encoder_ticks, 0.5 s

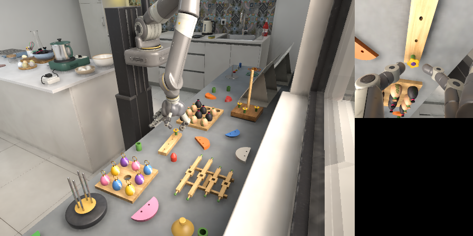R joints 17 55 -26 124 -109 -40 -97, 330 -204 869, -10 24 -96, -97 -22 5, 36, tips 0 -31 176, 30 122 159, 0 29 178, -30 124 157. Torso joints 922. Base. Camera 840 -1044 1451, -45 76 -48, 87 49 -3
2242,2679,1749,3453,808,1594,946,36,0,-31,176,30,122,159,0,29,178,-30,124,157,922,0,0,2048

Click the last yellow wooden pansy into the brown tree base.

2250,2701,1762,3440,817,1607,927,36,0,-30,176,30,125,157,0,29,178,-30,124,157,923,0,0,2048
